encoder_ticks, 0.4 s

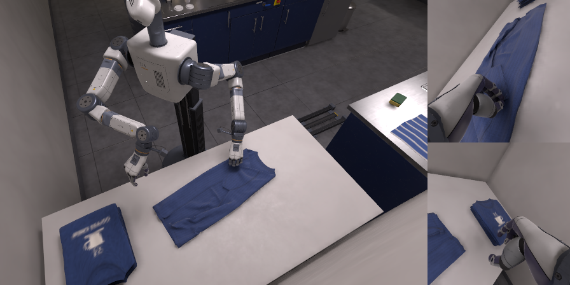R joints 75 -8 -89 84 33 -97 95, 526 161 257, 8 -1 -100, 99 -12 9, 29, tips 15 16 124, 15 77 126, 7 43 74, -10 41 66, -21 39 60. L joints -64 3 35 121 52 -27 -22, 128 438 29, 7 2 -100, -94 -34 -7, 0, tips 15 -44 122, 21 -57 125, 4 -53 124, -13 -52 122, -27 -53 109. Torso joints 821. Base. Camera 790 669 1183, -52 -27 -81, -47 88 0
2905,1960,1041,3005,2428,944,3129,29,15,16,124,15,77,126,7,43,74,-10,41,66,-21,39,60,1317,2085,2449,3420,2638,1742,1798,0,15,-44,122,21,-57,125,4,-53,124,-13,-52,122,-27,-53,109,821,0,0,2048

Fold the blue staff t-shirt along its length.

2905,1960,1040,3005,2428,944,3129,29,15,17,124,15,78,126,7,44,74,-10,41,66,-21,39,60,1318,2085,2451,3422,2636,1739,1800,12,15,-32,124,21,-61,125,4,-61,125,-13,-61,122,-27,-64,109,821,0,0,2048
